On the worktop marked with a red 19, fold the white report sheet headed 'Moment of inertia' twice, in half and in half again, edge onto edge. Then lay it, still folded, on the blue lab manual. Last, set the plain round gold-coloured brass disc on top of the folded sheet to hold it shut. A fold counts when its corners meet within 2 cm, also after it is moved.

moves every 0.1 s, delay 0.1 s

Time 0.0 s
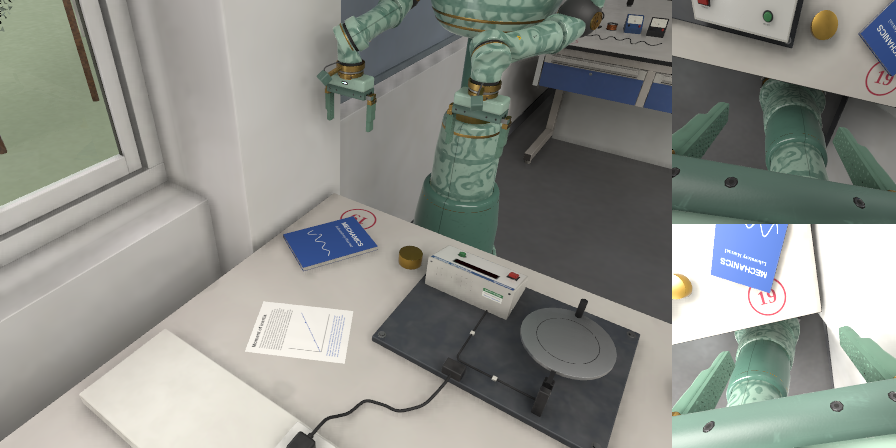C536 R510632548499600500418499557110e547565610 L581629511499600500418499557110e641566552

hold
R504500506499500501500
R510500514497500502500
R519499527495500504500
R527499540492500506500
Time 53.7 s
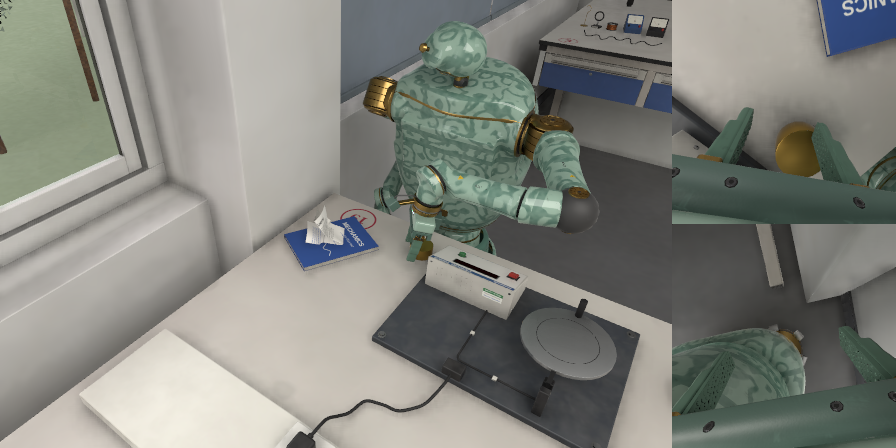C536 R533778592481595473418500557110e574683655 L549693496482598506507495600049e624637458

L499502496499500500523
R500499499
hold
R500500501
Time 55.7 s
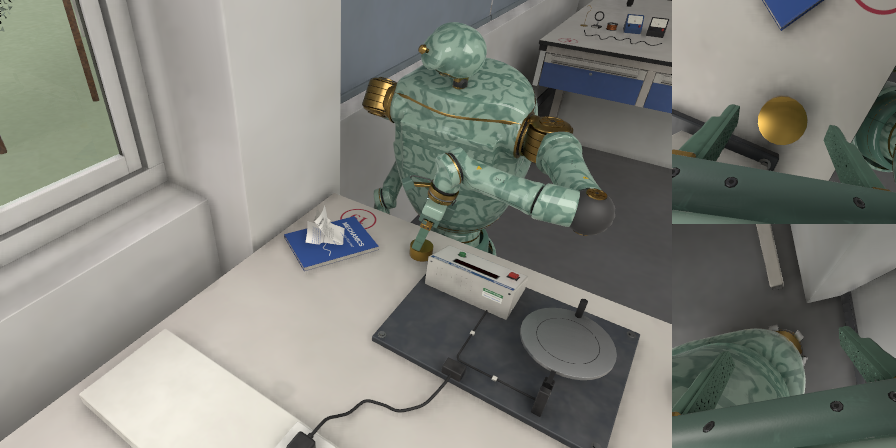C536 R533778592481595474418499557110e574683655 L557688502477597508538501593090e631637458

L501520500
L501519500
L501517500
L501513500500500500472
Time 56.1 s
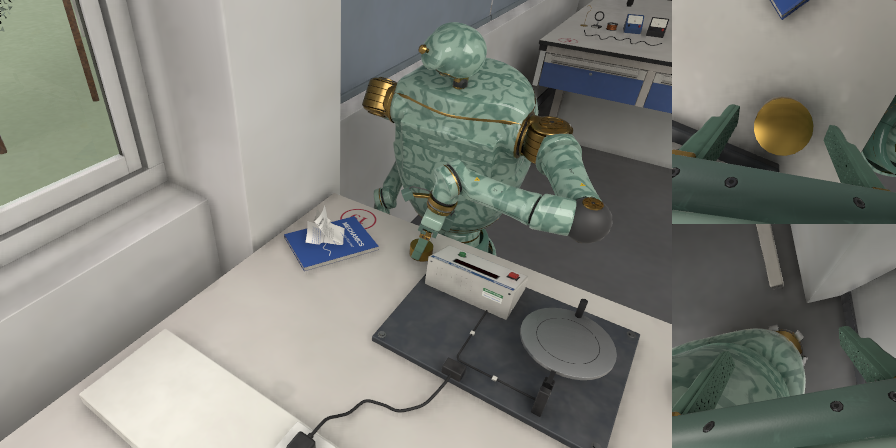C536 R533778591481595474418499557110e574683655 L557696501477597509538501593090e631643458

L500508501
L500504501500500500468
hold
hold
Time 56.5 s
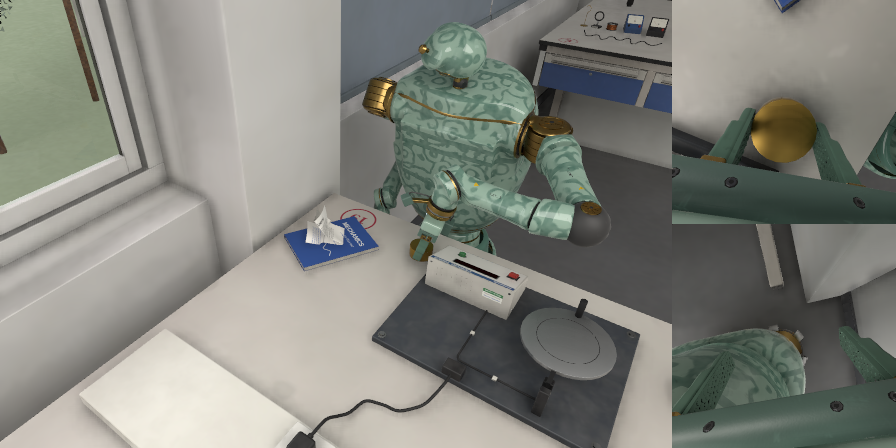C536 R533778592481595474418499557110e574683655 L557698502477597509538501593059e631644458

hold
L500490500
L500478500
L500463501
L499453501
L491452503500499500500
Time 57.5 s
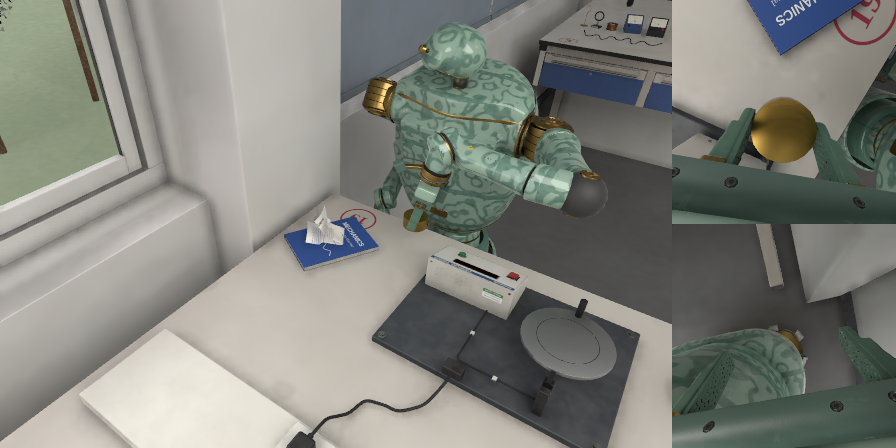C536 R533778592481595474418499557110e574683655 L546674504477597508533500594059e616626461

L440494516500493501500e445496522
L440494516500493501500e447495526
L440493515500493501500e450496530
L441494514500493501500e452499534
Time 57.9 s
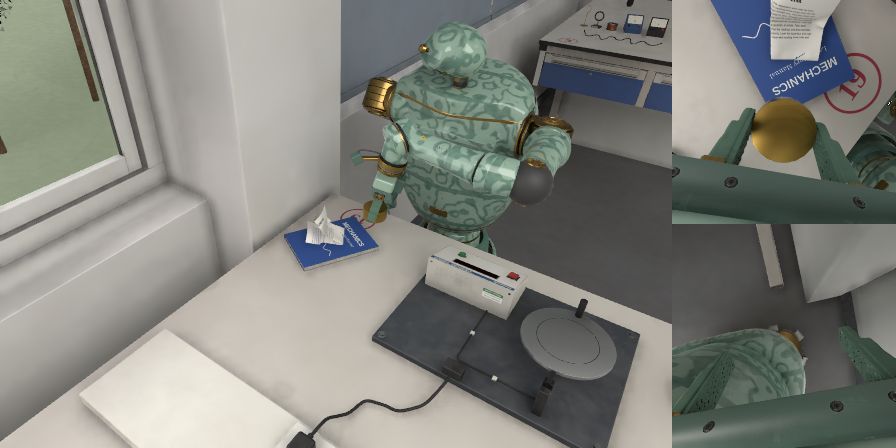C536 R533778591481595474418499557110e574683655 L520673510477597505524500597059e593624471

L444494514500493501500e458497536
L456495512500495501500
L470495508500496501500
L485496503
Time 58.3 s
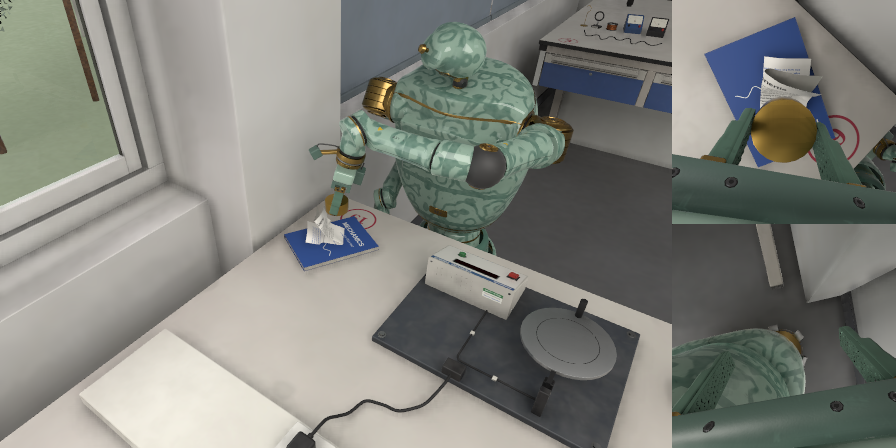C536 R533778592481595474418500557110e574683655 L499672515477597504515500599059e578624484

L495497501
hold
hold
hold
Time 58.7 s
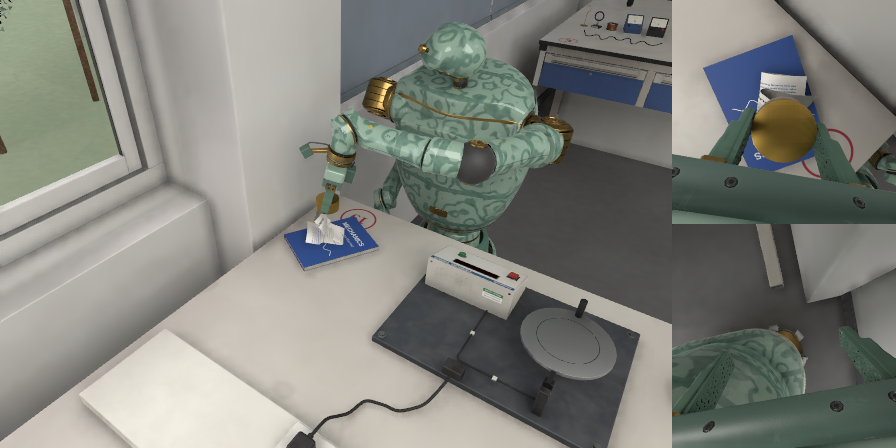C536 R533778591481595474418500557110e574683655 L497672516476597503514500599059e577624485

hold
L501496501
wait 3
L496505500
L492514501
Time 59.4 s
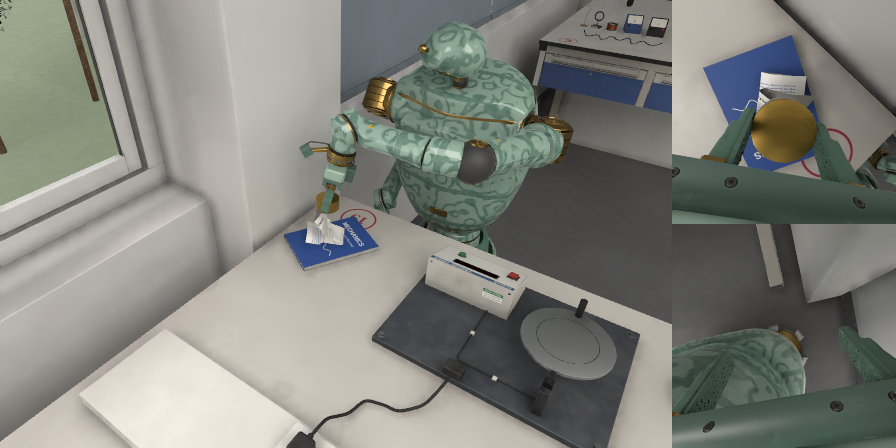C536 R533778591481595474418499557110e574683655 L496672516476597503514500599059e576624486

L489519501
L489520501
L491521501
L493521501
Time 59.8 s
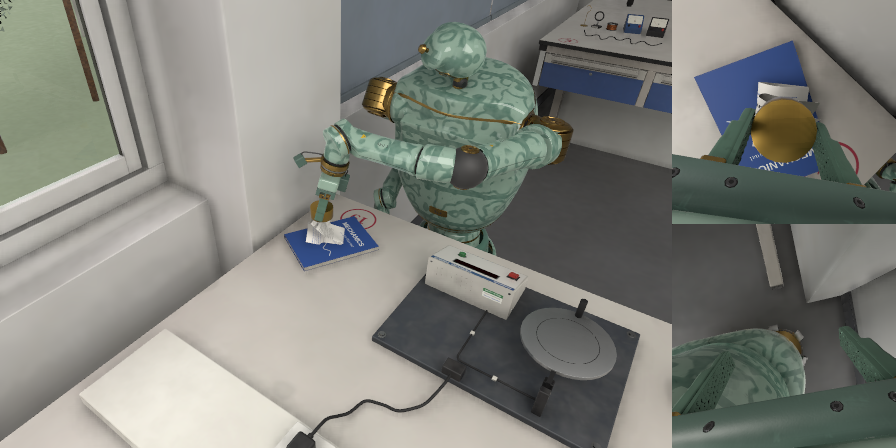C536 R533778591481595474418499557110e574683655 L492681516476597504514500599059e573631489

L496520501
L498517500
L499515500
L500513500
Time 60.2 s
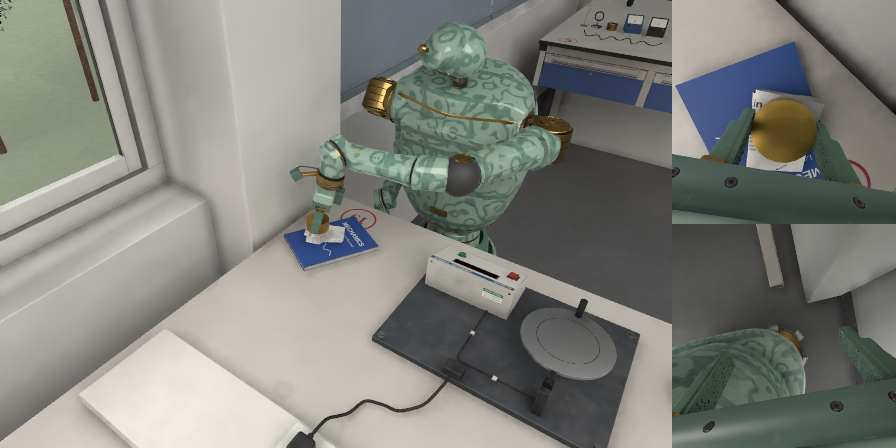C536 R533778591481595474418499557110e574683655 L490690516476597503514500599059e572636490

L501511500
L501509501
L501504501
hold
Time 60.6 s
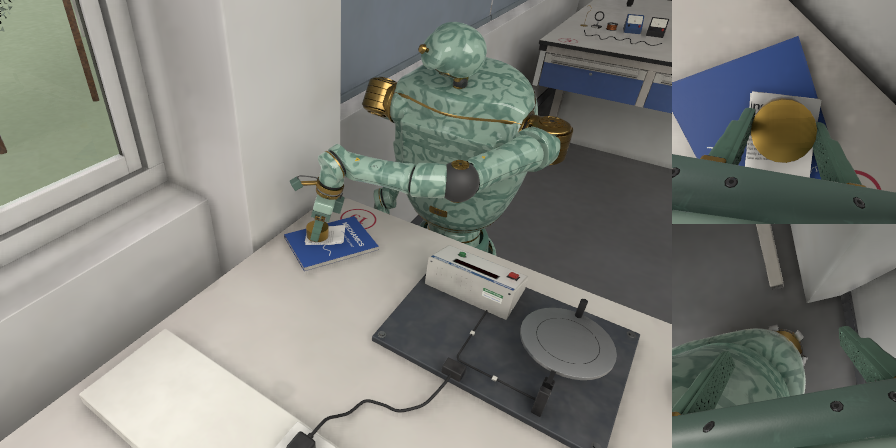C536 R533778591481595474418499557110e574683655 L490695516476597503514500599059e572639490

hold
L501499500500500500510
L500501500500500500509
L500500500
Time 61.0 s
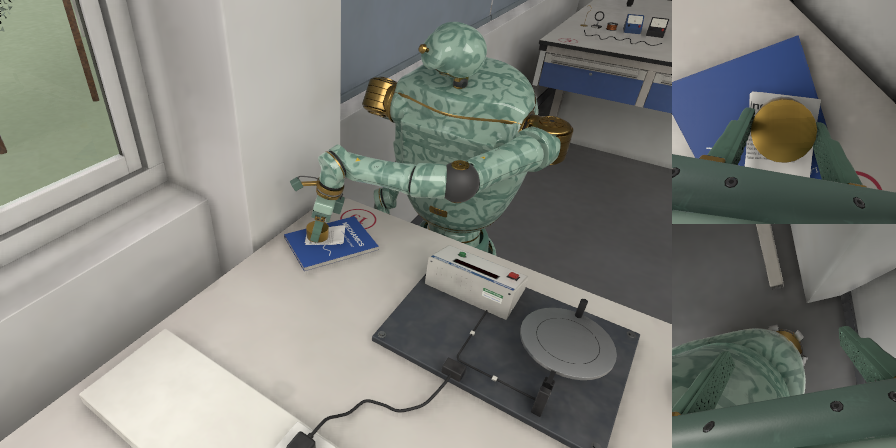C536 R533778592481595474418499557110e574683655 L490695516475597503514501599068e572639490

L500499501500500500503
L500495501
L500492500500500500510
L501485500
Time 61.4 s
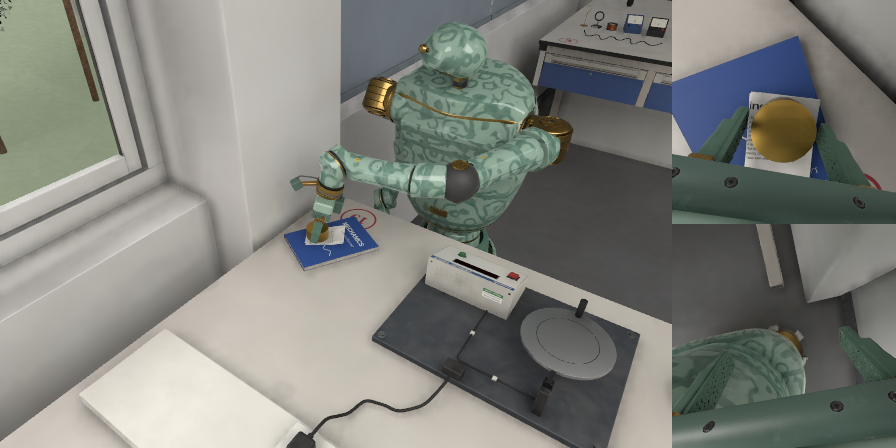C536 R533778592481595474418499557110e574683655 L490694516476597503514500599081e572638490

L501478500500500500504
L501468501
L501461500500500500503
L501463500
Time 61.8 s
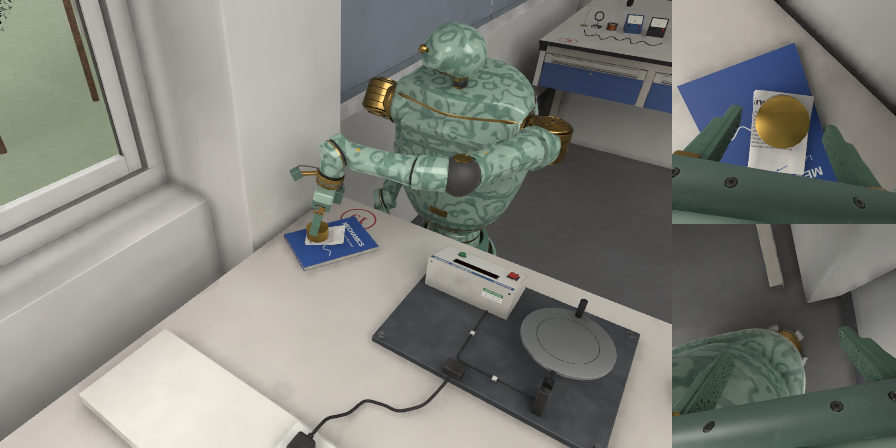C536 R533778592481595474418499557110e574683655 L490683516475597503514500599088e572631490

L501470500
L501483501
L501494501
hold
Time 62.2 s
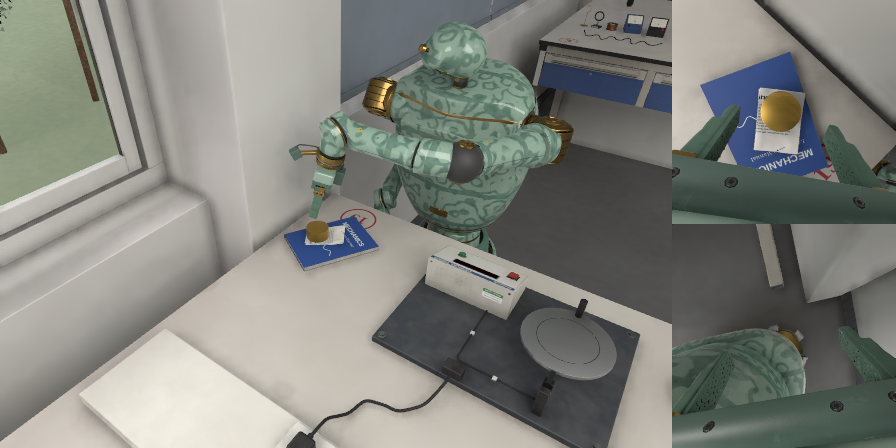C536 R533778592481595474418499557110e574683655 L490673516476597503514500599088e572627491

hold
hold
hold
hold
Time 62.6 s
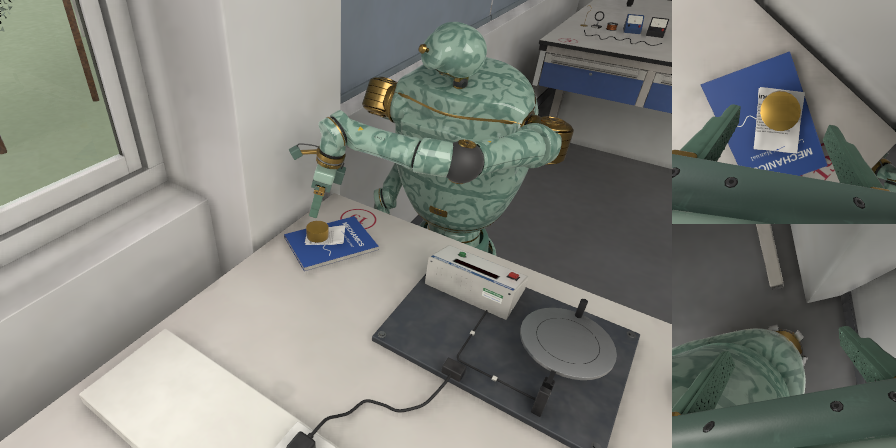C536 R533778592481595474418499557110e574683655 L490673516476597503514500599088e572627491

hold
hold
hold
hold
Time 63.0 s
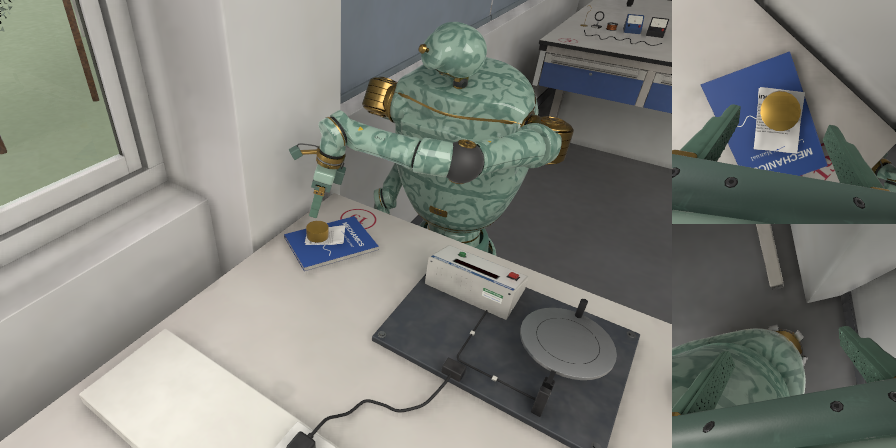C536 R533778592481595474418499557110e574683655 L490673516476597503514500599088e572627491

done
